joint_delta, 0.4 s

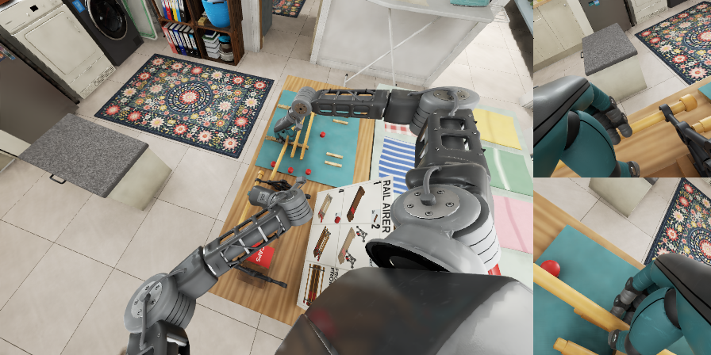R joints 37 80 -57 98 80 -55 -4, 457 -465 933, -31 -12 -94, 88 34 -33, 9, tips 15 35 123, 24 59 124, 6 59 125, -10 43 56. L joints 57 -10 -96 95 19 -107 126, 350 -196 963, 10 -20 -98, -92 -38 -1, 28, tips 15 -26 124, 24 -68 125, 6 -68 125, -10 -40 66. Torso joints 446. Base. Camera 201 -45 1588, 28 -31 -91, -74 -67 0

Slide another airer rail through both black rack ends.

R500500500500500500500491t502523490i498487495m499488494r500499500 L470474483477420448489500t500500500i500500500m500500500r500500500 B500500500
